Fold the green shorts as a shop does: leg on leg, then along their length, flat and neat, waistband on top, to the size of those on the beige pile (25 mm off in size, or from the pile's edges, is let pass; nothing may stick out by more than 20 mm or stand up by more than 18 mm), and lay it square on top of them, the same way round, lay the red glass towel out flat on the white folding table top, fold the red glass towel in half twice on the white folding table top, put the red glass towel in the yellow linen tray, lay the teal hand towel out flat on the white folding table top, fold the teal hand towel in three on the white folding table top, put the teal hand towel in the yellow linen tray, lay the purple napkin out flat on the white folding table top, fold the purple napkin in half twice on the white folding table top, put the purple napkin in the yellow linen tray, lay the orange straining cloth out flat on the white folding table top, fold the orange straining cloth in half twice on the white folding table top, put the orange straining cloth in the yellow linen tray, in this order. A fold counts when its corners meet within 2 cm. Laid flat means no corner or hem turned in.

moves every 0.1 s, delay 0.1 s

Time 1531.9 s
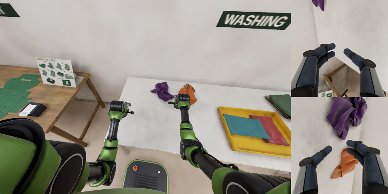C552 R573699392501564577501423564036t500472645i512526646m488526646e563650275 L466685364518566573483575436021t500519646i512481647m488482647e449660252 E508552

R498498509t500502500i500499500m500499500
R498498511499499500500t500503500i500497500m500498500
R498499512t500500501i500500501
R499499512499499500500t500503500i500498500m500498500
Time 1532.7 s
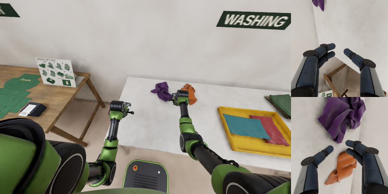C552 R572699400499566576499424566031t500476646i512524647m488524646e563646283 L466685364518566573483575436021t500519646i512481647m488482647e449660252 E508552

R498499512499498500500
R498500512t500499500
R499501511
R499504510
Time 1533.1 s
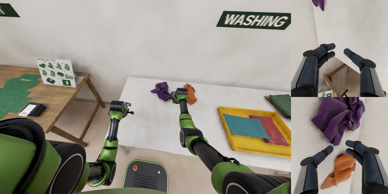C552 R571699404498566575498425566031t500476645i512523646m488524646e563642288 L466685364518566573483575436021t500519646i512481647m488482647e449660252 E508552

R499507508
R499509505
R500510503
R500511501
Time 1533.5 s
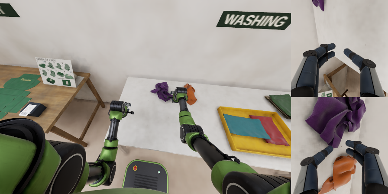C552 R571701408498566575498425566031t500475646i512523646m488524646e564639292 L466685364518566573483575436021t500519646i512481647m488482647e449660252 E508552

R500511500
R500510499
R500508499
hold
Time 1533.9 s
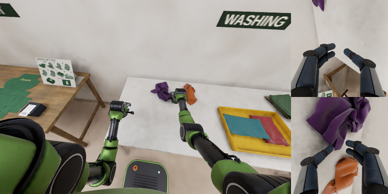C552 R571705408498566575498425566031t500475646i512523646m488524646e564638294 L466685364518566573483575436021t500519646i512481647m488482647e449660252 E508552

hold
hold
R500500499
R500501499
R500503500
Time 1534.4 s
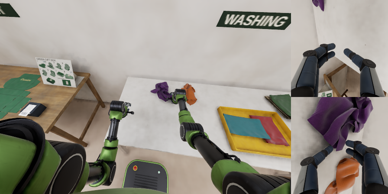C552 R571707408498567575498425566031t500475646i512523646m488524646e564638294 L466685364518566573483575436021t500519646i512481647m488482647e449660252 E508552

R500504501
R500503503
R500501504
R500500505
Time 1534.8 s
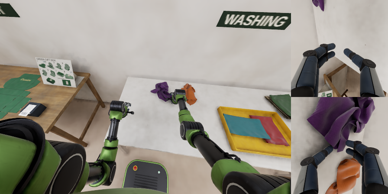C552 R571708409498567575498425567031t500475646i512523646m488524646e564637295 L466685364518566573483575436021t500519646i512481647m488482647e449660252 E508552

R499500504
R499499505
R499498505
R500498505
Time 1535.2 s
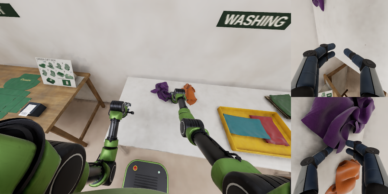C552 R571708411498566575498425566031t500475646i512523646m488524646e564634298 L466685364518566573483575436021t500519646i512481647m488482647e449660252 E508552

R500498504
R500498504
R499498503
hold
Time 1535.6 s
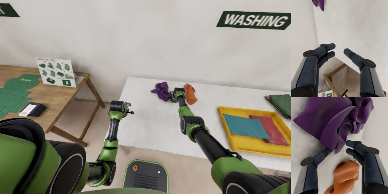C552 R571708413498567575498425566031t500475646i512523646m488524646e564631301 L466685364518566573483575436021t500519646i512481647m488482647e449660252 E508552

hold
R500498499
hold
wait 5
R501498496
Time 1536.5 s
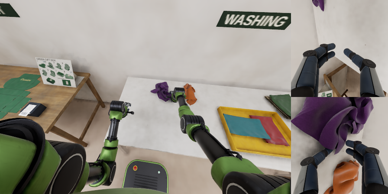C552 R571708414498567575498425567031t500475646i512523646m488524646e564630302 L466685364518566573483575436021t500519646i512481647m488482647e449660252 E508552

R501498494
R502499491
R502499489
R503499487499501501500
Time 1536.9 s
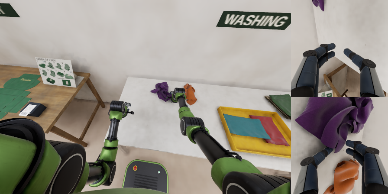C552 R571708412498567575498425567031t500475646i512523646m488524646e564632300 L466685364518566573483575436021t500519646i512481647m488482647e449660252 E508552

R503498487
R503499487
R502499487
R502499487
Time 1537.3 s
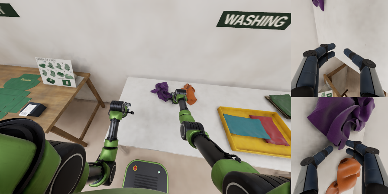C552 R572708408498567574499426567031t500475646i512523646m488524646e564637295 L466685364518566573483575436021t500519646i512481647m488482647e449660252 E508552

R502498487
R502497488
R502496489
R501493492
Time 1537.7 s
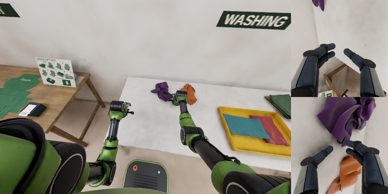C552 R573707404498567574499426567031t500475646i512523646m488524646e564641290 L466685364518566573483575436021t500519646i512481647m488482647e449660252 E508552

R500490494
R500488497
R500487498
R499487499
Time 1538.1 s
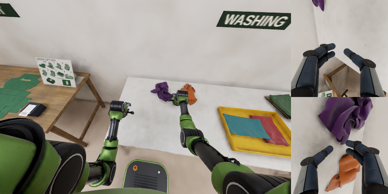C552 R573704402498567574499426567031t500475646i512523646m488524646e564643287 L466685364518566573483575436021t500519646i512481647m488482647e449660252 E508552

R498488501
R498489503
R498490505
R498492505
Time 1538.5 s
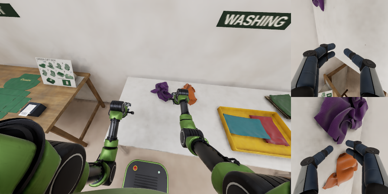C552 R572700403498567574499426567031t500475646i512523646m488524646e564643287 L466685364518566573483575436021t500519646i512481647m488482647e449660252 E508552

R498494505
R498496503
hold
hold
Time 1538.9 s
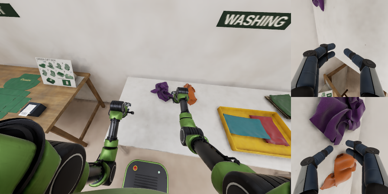C552 R572699405498567574499426567031t500475646i512523646m488524646e564642289 L466685364518566573483575436021t500519646i512481647m488482647e449660252 E508552

hold
R500499500
R499499502
R498500504
R496500505501500499500
R496501506
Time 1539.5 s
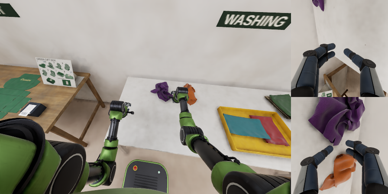C552 R571699406498567574499426567031t500475646i512523646m488524646e564641290 L466685364518566573483575436021t500519646i512481647m488482647e449660252 E508552

R496501507
R496502508500499500500
R496504507500499500500
R497504506
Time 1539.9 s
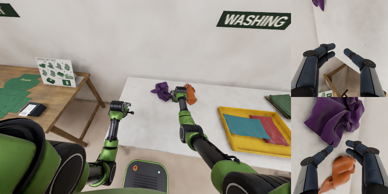C552 R570700408498567574498426567031t500475646i512523646m488524646e563639293 L466685364518566573483575436021t500519646i512481647m488482647e449660252 E508552

R498505505
R498506504
R499506504
R499507504
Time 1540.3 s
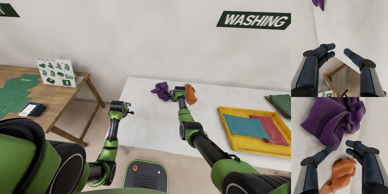C552 R569702411498567575498425567031t500475646i512523646m488524646e563636295 L466685364518566573483575436021t500519646i512481647m488482647e449660252 E508552

R500508503
R500508501
R500507500
R500508498
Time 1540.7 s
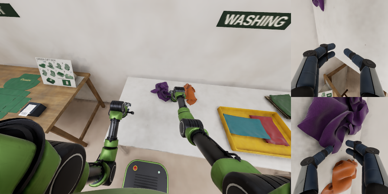C552 R569705412498567575498425567031t500475646i512523646m488524646e563634298 L466685364518566573483575436021t500519646i512481647m488482647e449660252 E508552

R500508499
R501506500
R502503503
R502501504
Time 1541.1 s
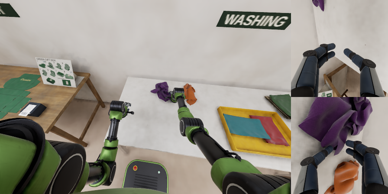C552 R569708412498567574498425567031t500475646i512523646m488524646e563633299 L466685364518566573483575436021t500519646i512481647m488482647e449660252 E508552

R502500504
hold
hold
hold
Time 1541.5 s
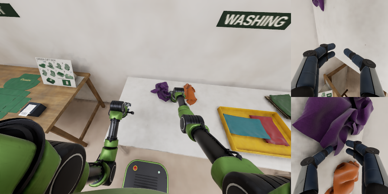C552 R570708414498567575498425567031t500475645i512523646m488524646e564630302 L466685364518566573483575436021t500519646i512481647m488482647e449660252 E508552

hold
R500498499
R500498500
R500498502
R501497503
R501497504
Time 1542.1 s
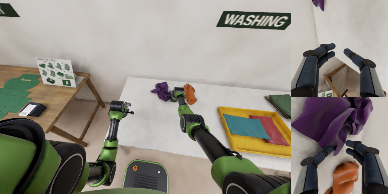C552 R570708415498567575498425567031t500475645i512523646m488524646e564629303 L466685364518566573483575436021t500519646i512481647m488482647e449660252 E508552

R502497504
R501498504
R501498503
R501498504
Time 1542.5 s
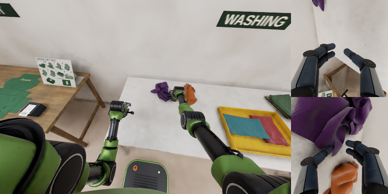C552 R570708416498567574498426567031t500475645i512523646m488524646e564626306 L466685364518566573483575436021t500519646i512481647m488482647e449660252 E508552

R501499503
R501498503
R500499501
R500498500
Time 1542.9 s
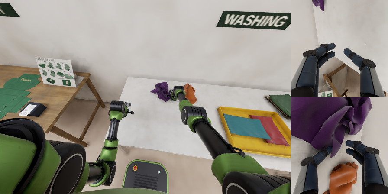C552 R571708418498567575498425567031t500475645i512523646m488524646e565620310 L466685364518566573483575436021t500519646i512481647m488482647e449660252 E508552

hold
hold
hold
R500498497
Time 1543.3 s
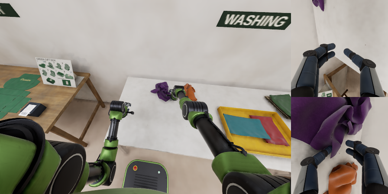C552 R571708419498567575498425567031t500475645i512523646m488524646e565615314 L466685364518566573483575436021t500519646i512481647m488482647e449660252 E508552

Ri500501501m500501501
R500498498502501500500t500504499i500498500m500498500
R500498499503502500500t500501500i500499500m500498500
R500498499505502500500t500504499i500497499m500497499
R500496500507502500500t500499500i500499500m500499500
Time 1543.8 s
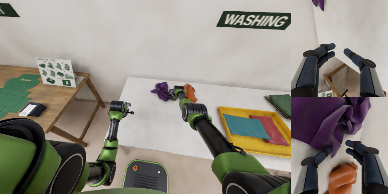C552 R571708419499566575499425566029t500477645i512523646m488523646e565618311 L466685364518567572483575436021t500519646i512481647m488482647e449660252 E508552

R500497499507502500500
R500497499506502500500
hold
R500499498502501500500
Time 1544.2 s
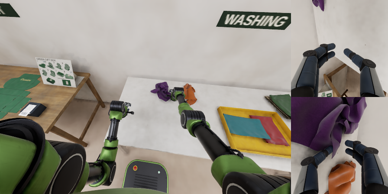C552 R571707420500560580500420560028t500477645i512522646m488522646e564626306 L466685364518566573483575436021t500519646i512481647m488482647e449660252 E508552

hold
hold
hold
R500500498t500503500i500496500m500496500
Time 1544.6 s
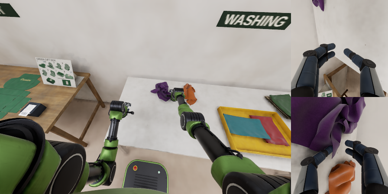C552 R571707420501559581501419559029t500476645i512522646m488522646e564627305 L466685364518566572483575436021t500519646i512481647m488482647e449660252 E508552

R500501497t500508500i500491500m500491500
R500501496500499501500t500511500i500489500m500489500
R500502495t500501500i500499500m500499500
R500501494t500505499i500496499m500496499
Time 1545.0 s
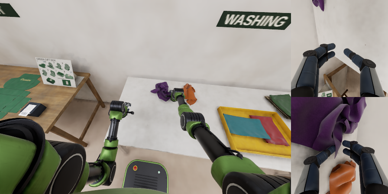C552 R571708419501559581501419559013t500484645i512514647m488514647e564627304 L466685364518566573483575436021t500519646i512481647m488482647e449660252 E508552

R500501494t500504500i500495500m500495500
Rt500504500i500496500m500496500
Rt500503501i500496501m500496501
Rt500504500i500495500m500495500
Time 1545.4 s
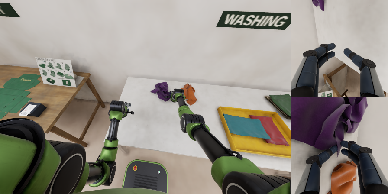C552 R571708418500559581501419559006t500487645i512511646m488511646e564629303 L466685364518566573483575436021t500519646i512481647m488482647e449660252 E508552

Rt500504500
Rt500505500i500494500m500494500
Rt500504500i500495500m500495500
Rt500505500i500494500m500494500
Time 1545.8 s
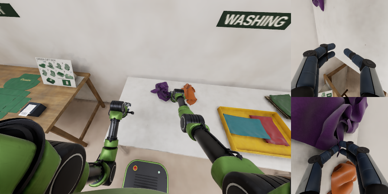C552 R571708418500559581501419559000t500491646i512507647m488507647e564629303 L466685364518566572483575436021t500519646i512481647m488482647e449660252 E508552

Rt500506500i500494499m500493499
Rt500506497i500494497m500494497
Rt500512494i500490495m500490495
Rt500516492i500486493m500486493
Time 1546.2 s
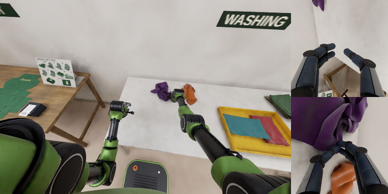C552 R571708418500559581501419559000t500492646i512505648m488505648e564629303 L466685364518566573483575436021t500519646i512481647m488482647e449660252 E508552

hold
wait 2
R498492498501500500500
R496485498502500500500
R494476496503500500500
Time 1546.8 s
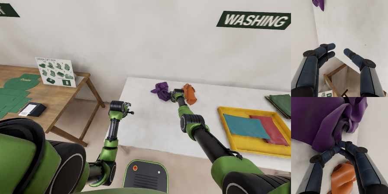C552 R571708418500559581501419559000t500493646i512505647m488504647e564630302 L466685364518566573483575436021t500519646i512481647m488482647e449660252 E508552

R492469496504500499500
R491466495504500499500
R491465495505500499500
R491466494505501500500
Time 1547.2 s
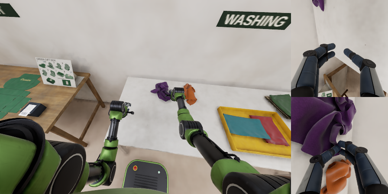C552 R568699417500555583500417555000t500493646i512505647m488504647e562637295 L466685364518566573483575436021t500519646i512481647m488482647e449660252 E508552

R490466494506500500500
R490465494506500500500
R490465493507500500500
R490466492507500500500
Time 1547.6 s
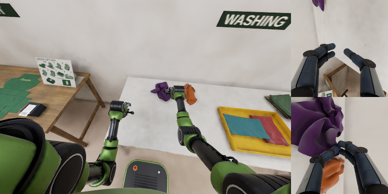C552 R565687415501550587500413550000t500493646i512505647m488504647e561642289 L466685364518566572483575436021t500519646i512481647m488482647e449660252 E508552

R490466491507500500500
R491466491507500500500
R491465491507500500500
R491466490506500500500
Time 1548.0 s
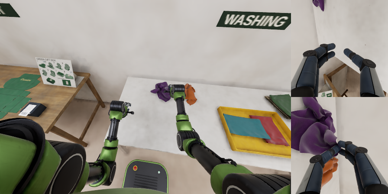C552 R562675413501543590500410543000t500493646i512505647m488503647e559645284 L466685364518566573483575436021t500519646i512481647m488482647e449660252 E508552

R491466490506500500500
R491467489506500500500
R491466490507500500500
R492466490507500500500
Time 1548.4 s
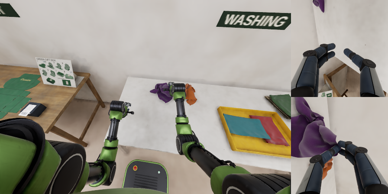C552 R558663410501536593500407536000t500493646i512505647m488503647e558647280 L466685364518566573483575436021t500519646i512481647m488482647e449660252 E508552

R492466490507500500500
R493466489506500500500
R493466489506500500500
R493466489506500500500
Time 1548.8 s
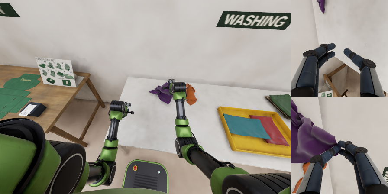C552 R555651407501529596500404529000t500493646i512504647m488503647e557649278 L466685364518566573483575436021t500519646i512481647m488482647e449660252 E508552

R493466489506500500500
R493466488506500500500
R493465488506500500500
R493465488506500500500
